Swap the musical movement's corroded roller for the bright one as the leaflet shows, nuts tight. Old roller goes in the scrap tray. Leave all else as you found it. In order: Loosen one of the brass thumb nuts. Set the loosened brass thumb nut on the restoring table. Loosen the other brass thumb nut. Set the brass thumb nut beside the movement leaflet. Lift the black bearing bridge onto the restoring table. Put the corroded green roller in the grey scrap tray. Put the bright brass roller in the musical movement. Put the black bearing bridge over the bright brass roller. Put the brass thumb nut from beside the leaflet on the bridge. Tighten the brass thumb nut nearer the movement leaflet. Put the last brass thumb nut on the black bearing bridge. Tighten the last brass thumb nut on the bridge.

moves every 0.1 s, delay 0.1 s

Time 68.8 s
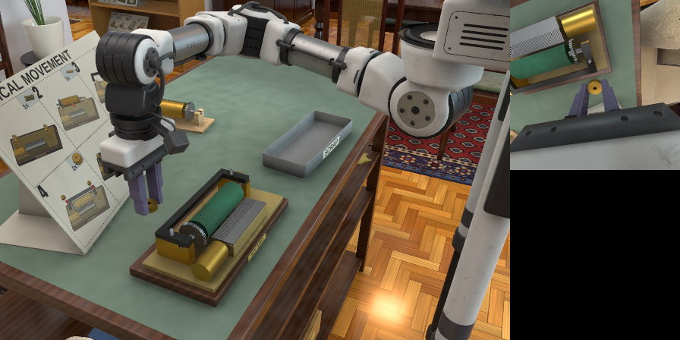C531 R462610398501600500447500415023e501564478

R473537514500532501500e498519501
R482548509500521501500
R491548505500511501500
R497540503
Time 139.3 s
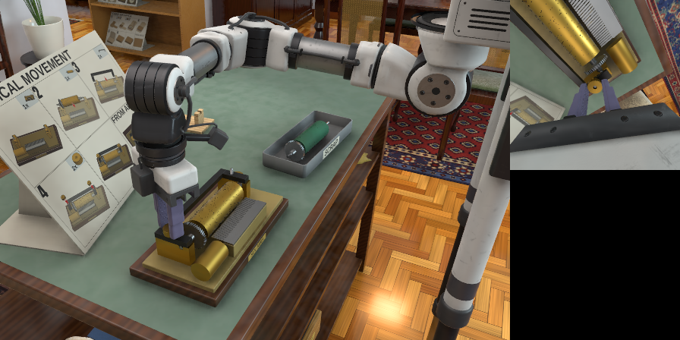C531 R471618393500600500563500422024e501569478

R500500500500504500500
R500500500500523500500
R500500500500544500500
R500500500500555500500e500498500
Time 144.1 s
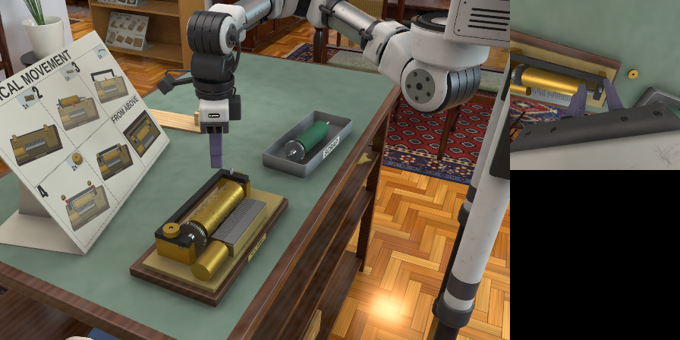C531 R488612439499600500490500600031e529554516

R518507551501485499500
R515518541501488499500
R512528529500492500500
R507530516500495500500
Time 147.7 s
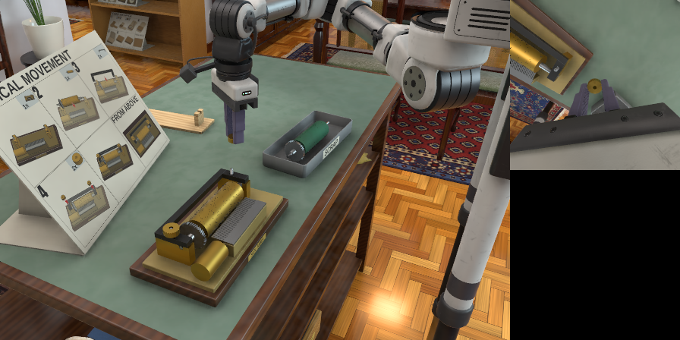C531 R494610455500600500449500586024e546560529

R497496464500468500500
R498500472500474500500
R499500481500482500500
R499500490500491500500
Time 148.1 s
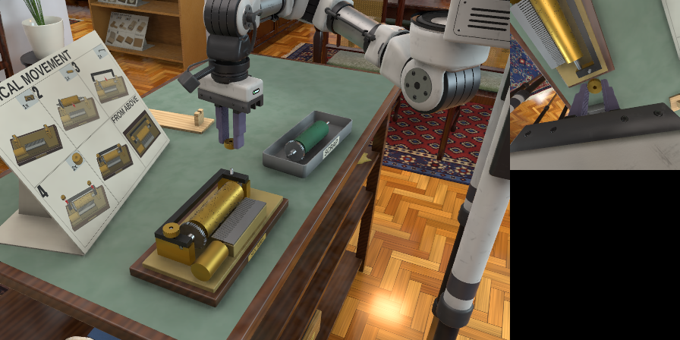C531 R493606441500600500416500555024e534559521

hold
hold
hold
R501508500500482500500
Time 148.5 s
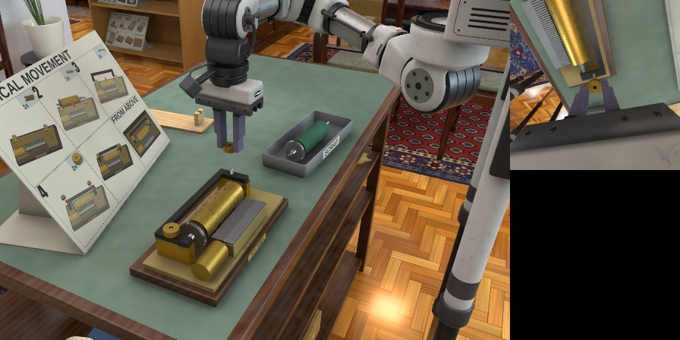C531 R493606438500600500412500548024e531559519

R501516499500463500500
R501519499500452500500
R500516500500448500500
R500511500500446500500
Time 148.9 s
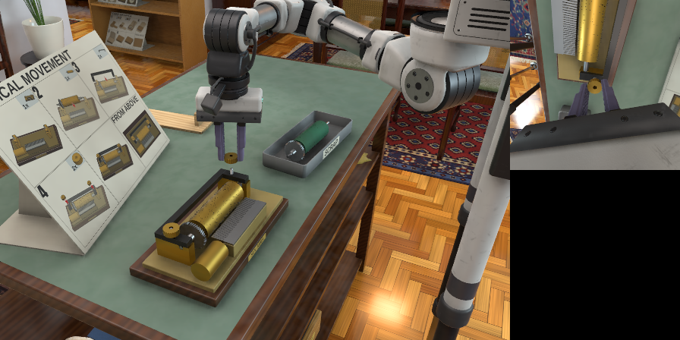C531 R494613438500600500400500495024e530565520

R501508500500445500500e500504500
R501505500500445500500e501498500
R500503500500446500500
R499503499500447500500
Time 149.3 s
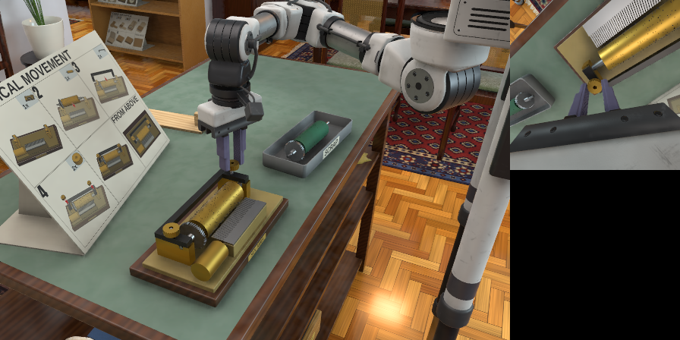C531 R494616439500600500435500424024e530569520

R499504499500451500500
R500504500500469500500
R501503500
R501503500
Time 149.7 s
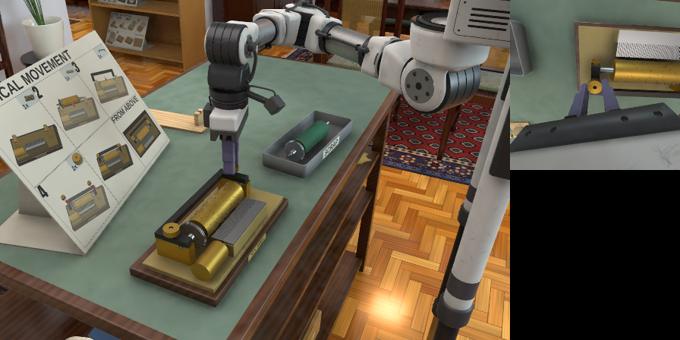C531 R493617439500600500486500401024e529573520

R501501500500500499500
hold
hold
R501502500500524500500
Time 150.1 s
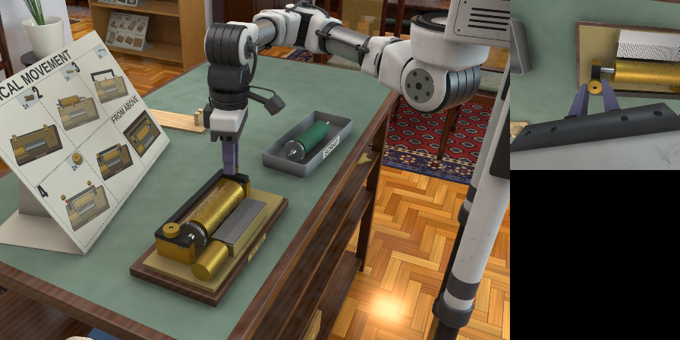C531 R493617439500600500486500401024e529573520

R501502499500549500500
R501502500500559499500
R501502500499560499500
R501502500500560500500
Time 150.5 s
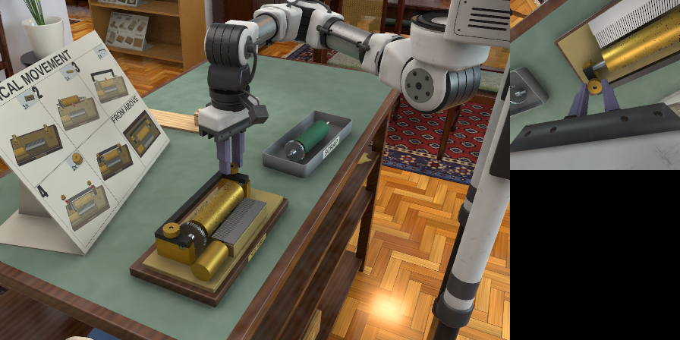C531 R493618439500600500428500430024e530570520

R501502499500560500500e501491499
R500502499500560500500
R500502499499560500500
R500502499499561500500
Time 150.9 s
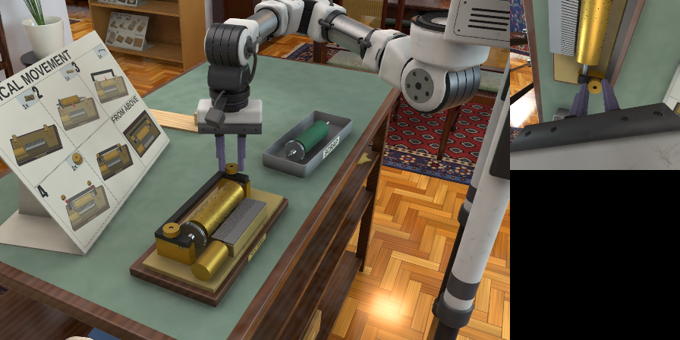C531 R494618438500600500401500510024e531565520

R500502499500561500500
R500502499500560500500
R500502499500560500500
R499502499500560500500e502487498
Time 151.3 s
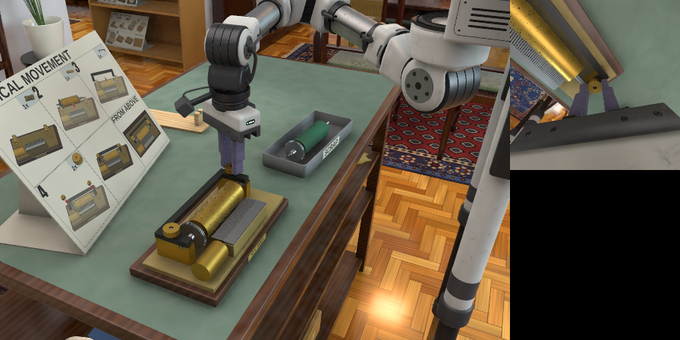C531 R494618438500600500445500583024e532558520

R499502499500560500500
R499502499500560500500
R499502499500561500500
R499502500500561500500e502491498
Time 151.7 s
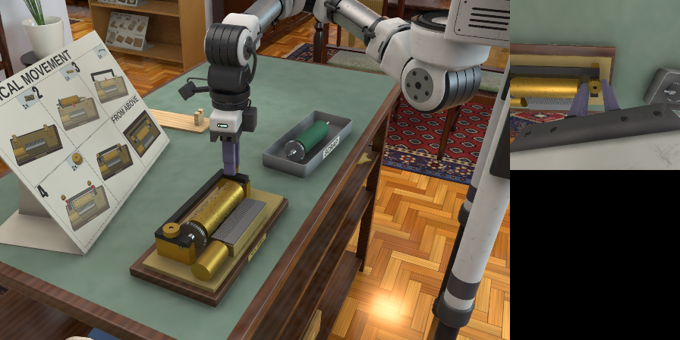C531 R493618438500600500528500596024e534552519

R499502500500560500500e500501500
R499502500500560500500
R499502500500557500500e503488497
R499502500500536500500
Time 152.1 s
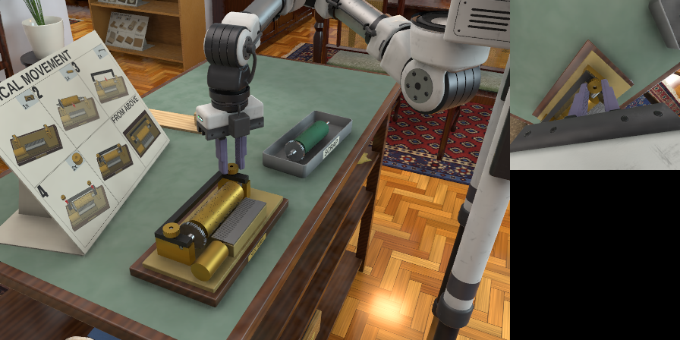C531 R493618438500600500592500540024e534548518

R499502500500514500500
hold
hold
R500502500500500500514
R500502500500500500506
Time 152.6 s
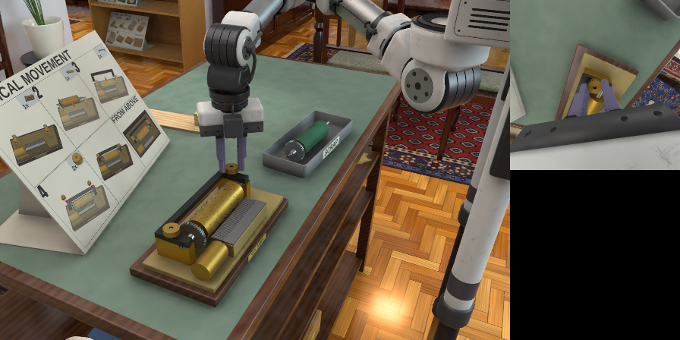C531 R493618438500600500598500520024e535546517

hold
R499501500
hold
hold
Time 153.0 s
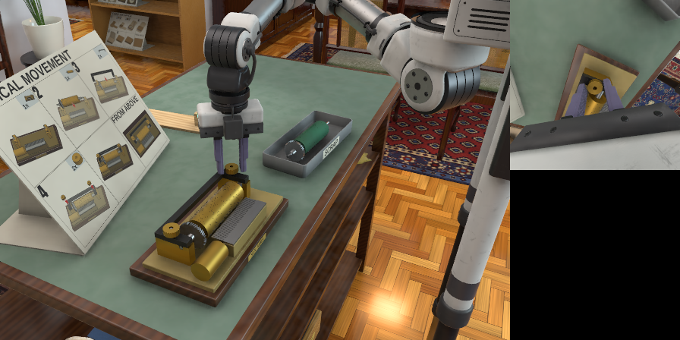C531 R493618438500600500598500520031e535546517

R500500500500497500500
R500500500500476500500
R500500500500454500500
R500500500500444500500
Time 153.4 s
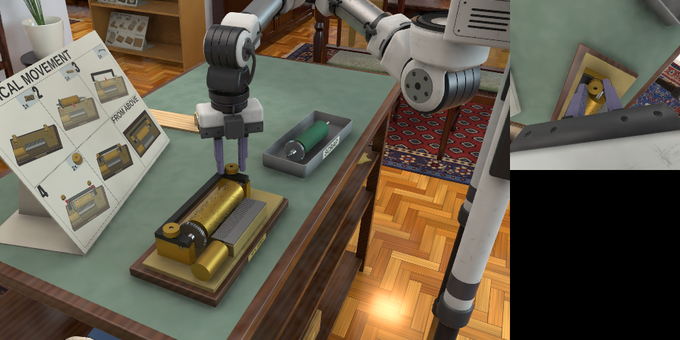C531 R492618438500600500594500534030e535547517

R499500500500442501500
R500500500500441500500e496520505
R500500500500441500500
R500501500500441500500
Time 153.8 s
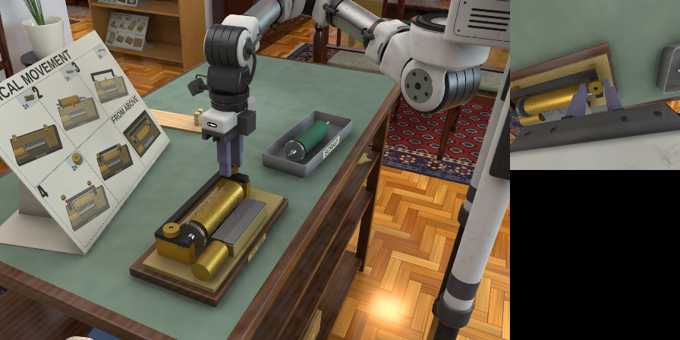C531 R493618438500600500537500593030e533555519

R500501500500441500500
R500500500500441500500
R500500500500441500500
R500500501500441500500e497517501
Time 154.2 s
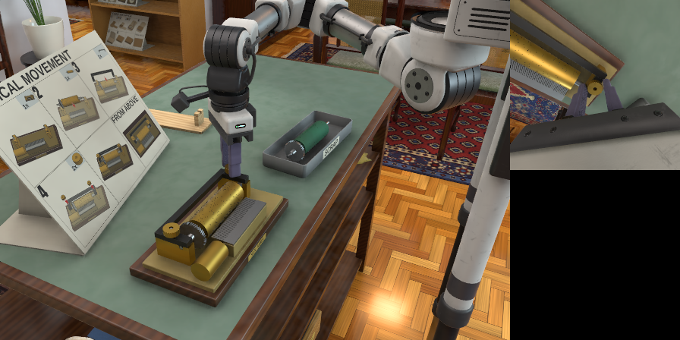C531 R493618438500600500452500588030e531561520

R500500500500441500500
R500501500500441500500
R500501500500441500500
R500500500500442500500
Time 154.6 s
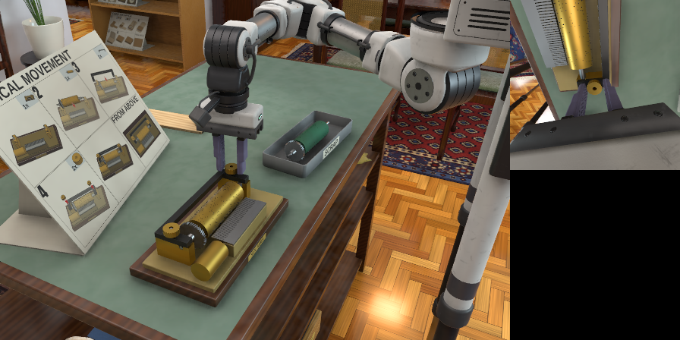C531 R493618438500600500402500519030e530568520

R500500500500442500500
R500500500500441500500
R500500500500441500500
R500500500500441500500e500496499
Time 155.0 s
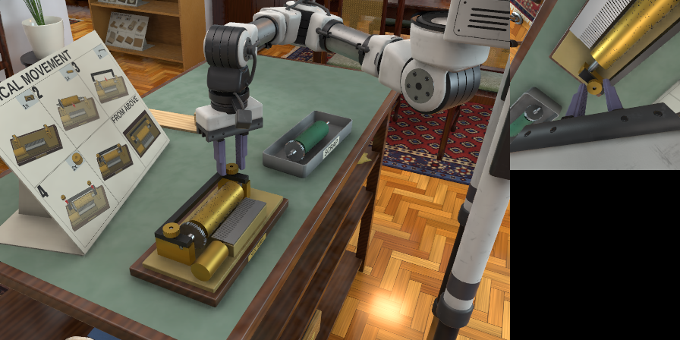C531 R493618438500600500422500438030e529572520

R500500500500441500500
R500500501500441500500
R501501500500441500500
R500500500500442500500
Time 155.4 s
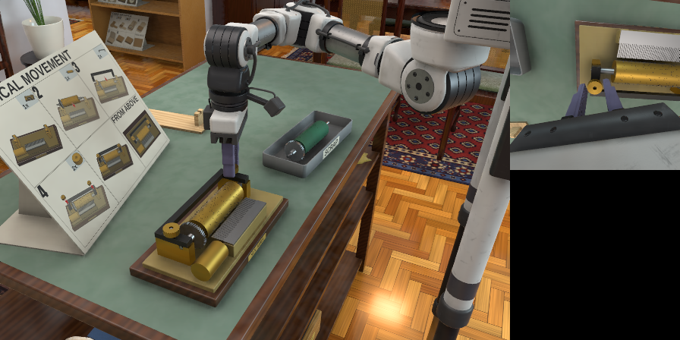C531 R493618439500600500498500400030e529573520

R500500500500446500500
R500500500500465500500
hold
R500500500
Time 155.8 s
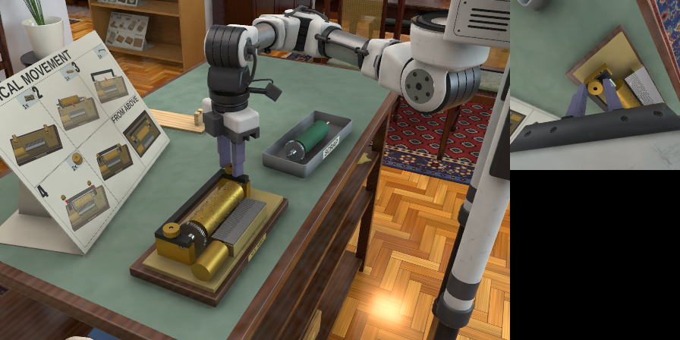C531 R493618439500600500565500424030e529576520

hold
R500500500500500500470
hold
hold
hold
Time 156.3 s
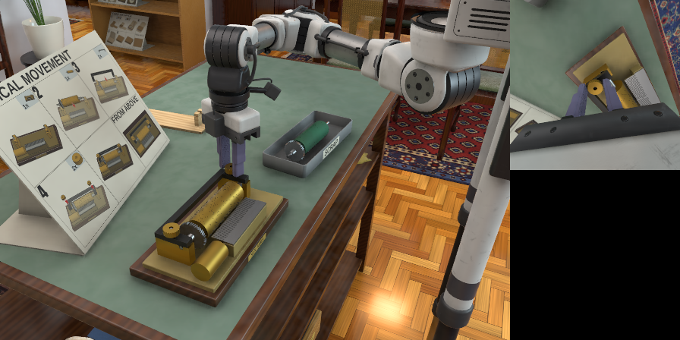C531 R493618439500600500566500425026e529576520

hold
hold
R500500500500504500500
R499500500500524500500
R499500500500546500500
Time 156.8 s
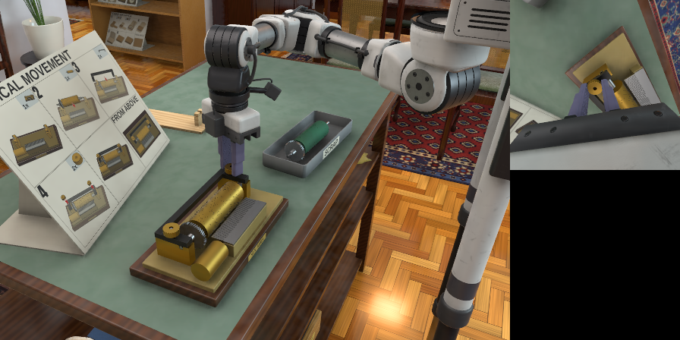C531 R493618439500600500564500424024e529576520

R499500500500557500500
R499500500500559500500
R499500500500559500500
R499501500500559500500
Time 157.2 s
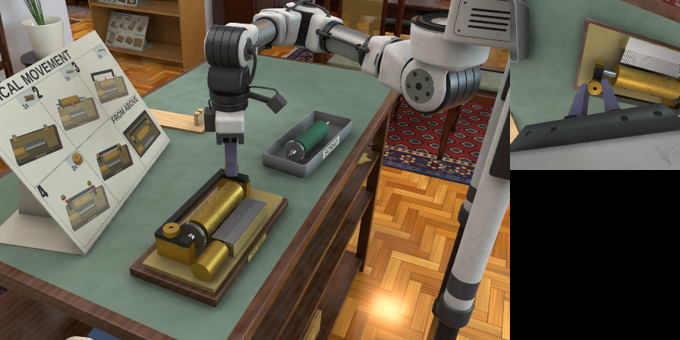C531 R493618439500600500494500400024e530572520

R499501500500559500500
R499500500500559500500
R499500500500559500500e502490500
R499500500500559500500
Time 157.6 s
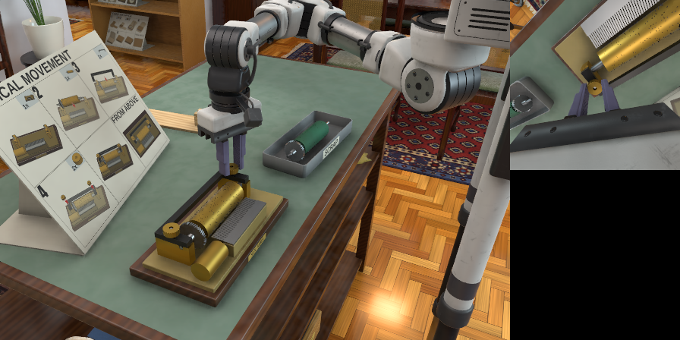C531 R493618439500600500427500432024e531566520

R499500500500559500500
R499500500500559500500
R499500500500559500500
R499500500500559500500
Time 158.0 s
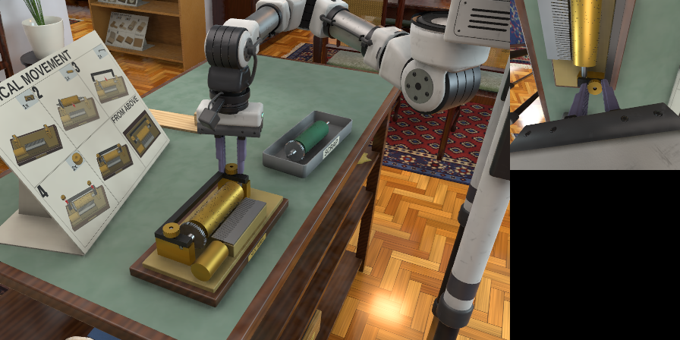C531 R494618438500600500403500523024e532561520

R499500500500559500500
R499500500500559500500e502486497
R499500500500560500500
R499500500500560500500
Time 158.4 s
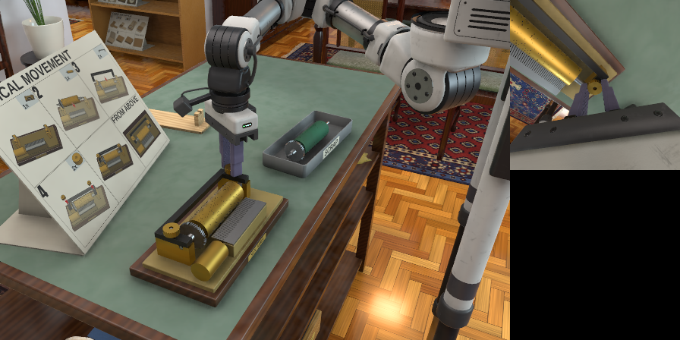C531 R493618438500600500455500589024e533554519

R499500500500559500500e503485496
R499500500500559500500e500499500
R499500500500559500500
R499500500500559500500e499501500
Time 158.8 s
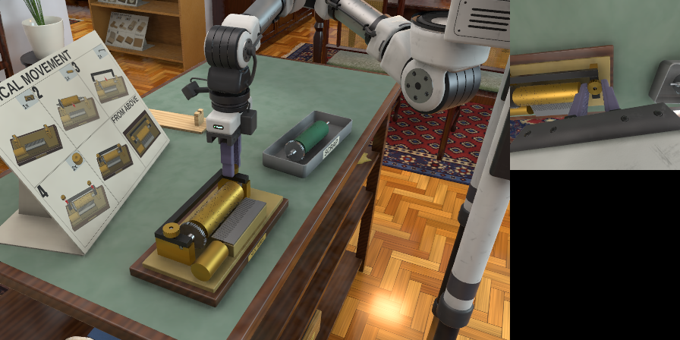C531 R493618438500600500540500592024e534550518

R499500500500559500500e499504501
R498500500500555500500
R498500500500535500500
hold
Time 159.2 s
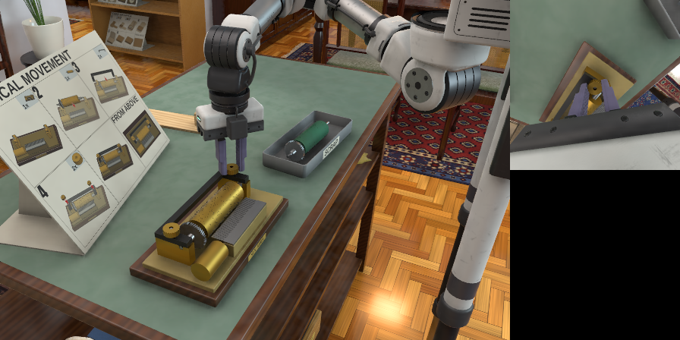C531 R493619438500600500595500531024e534549518

hold
hold
R499500500500500500514
R499500500500500500506
hold
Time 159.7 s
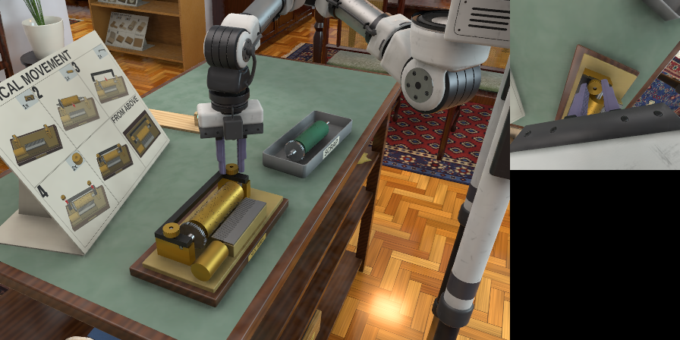C531 R493619438500600500598500519024e534547518

hold
R500500500500487500500
R500500500500464500500e497514504
R500500500500447500500
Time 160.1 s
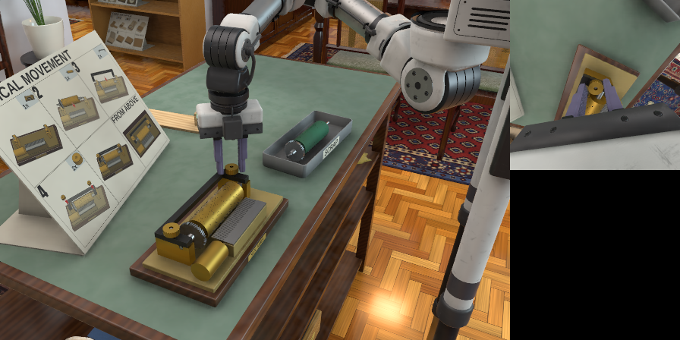C531 R492619438500600500597500526030e534548518

R500500500500441500500
R500500500500441501500
R500500500500441500500
R500500500500441500500e497518503
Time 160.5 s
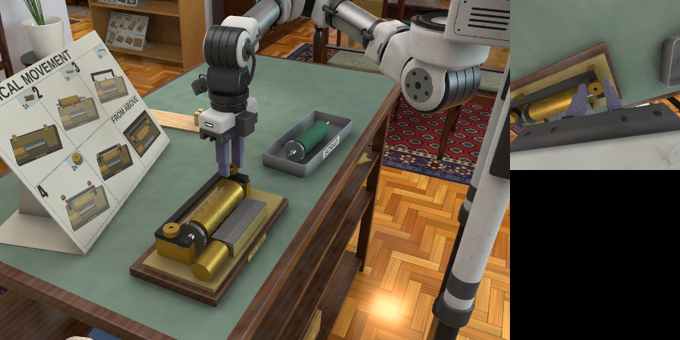C531 R492618438499600500546500589030e533555519

R500500500500441500500
R500500500500441500500
R500500500500441500500
R500500500500442500500
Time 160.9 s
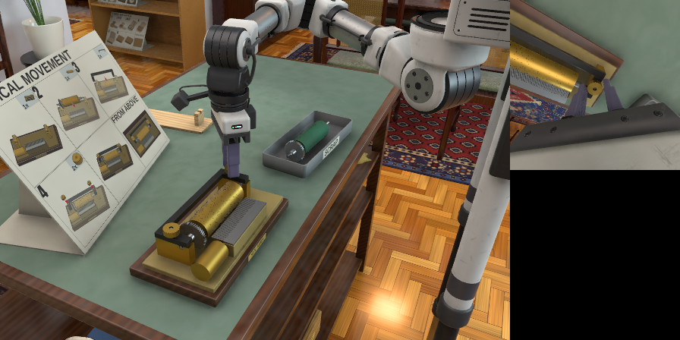C531 R493618438500600500462500592030e531562520

R500501500500442500500
R500500500500441500500e497515500
R500500500500441500500
R500500500500441500500
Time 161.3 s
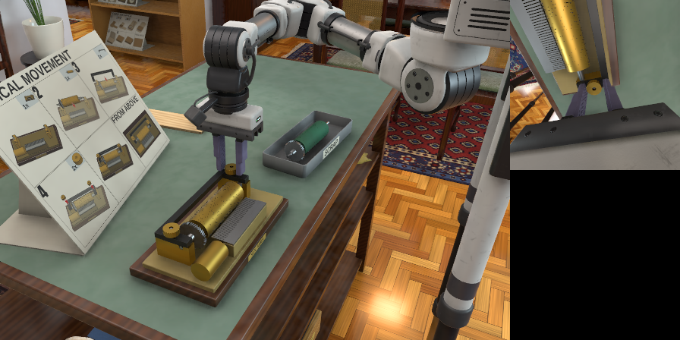C531 R493619438500600500409500541030e530568520

R500500500500441500500
R501500500500441500500
R501500500500441500500
R500500500500441500500e501493500
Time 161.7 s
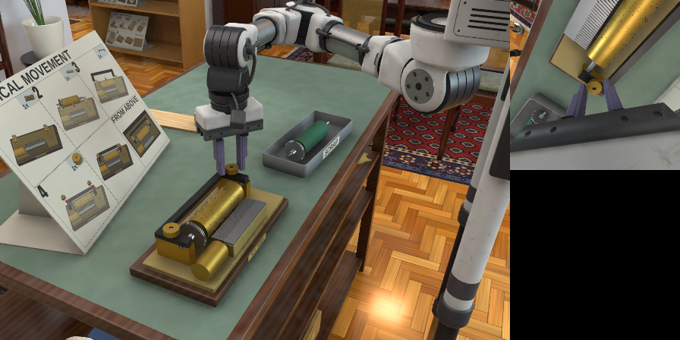C531 R493618439500600500416500446030e530572520

R500500499500442500500
R500499500500442500500
R500500500500441500500
R500500501500441500500e499505499
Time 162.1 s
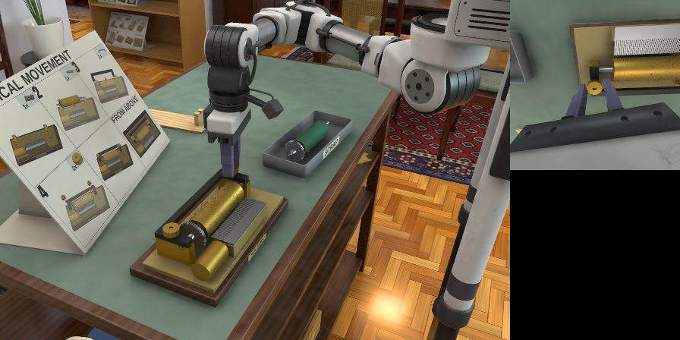C531 R493618439500600500486500401030e529572520

R500500500500441500500e502490501
R500500500500454500500
R500500500500477500500
R500501500500494500500
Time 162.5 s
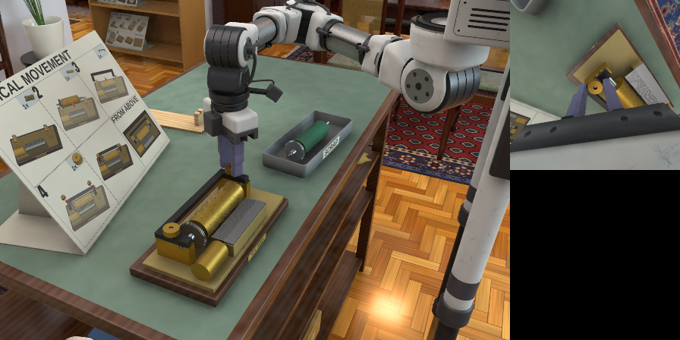C531 R493618439500600500562500422030e530571520

hold
hold
R500500500500501500470
hold
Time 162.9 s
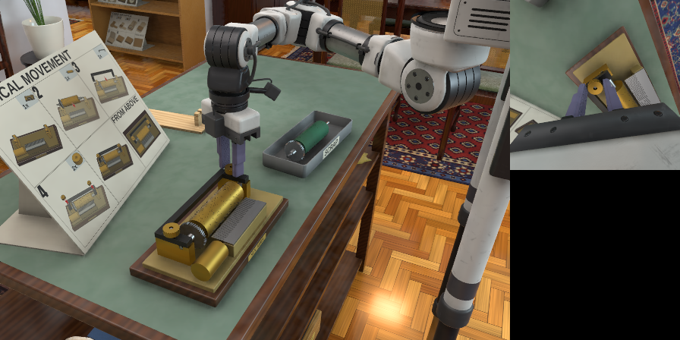C531 R493618439500600500566500425030e530571520

R500500500500500500500
hold
hold
hold
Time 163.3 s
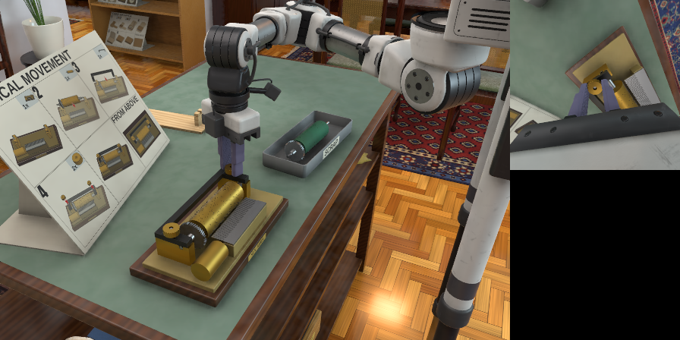C531 R493618439500600500566500425024e530572520

R500500500500513500500
R500500500500536500500
R500499500500553500500
R500499500500558500500
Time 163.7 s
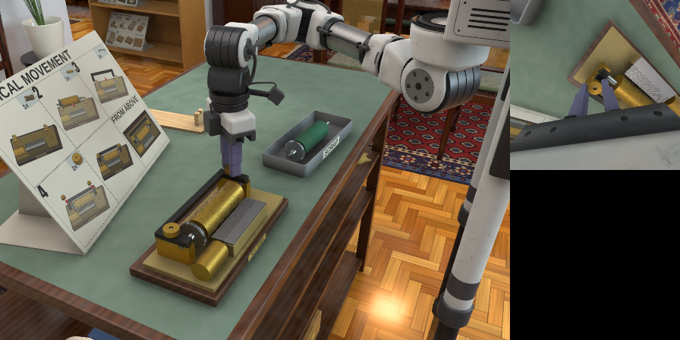C531 R493619439500600500536500407024e530570520

R500499500500558500500
R500499500500559500500
R500499500500559500500
R500500500500559500500
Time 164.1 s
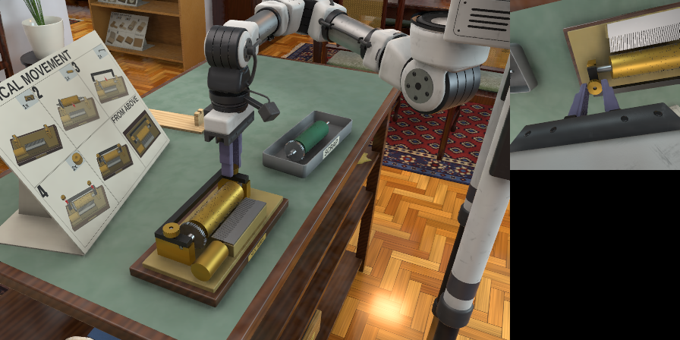C531 R493619439500600500452500412024e531564520

R500500500500559500500
R499499500500559500500
R500499499500559500500
R500499499500559500500
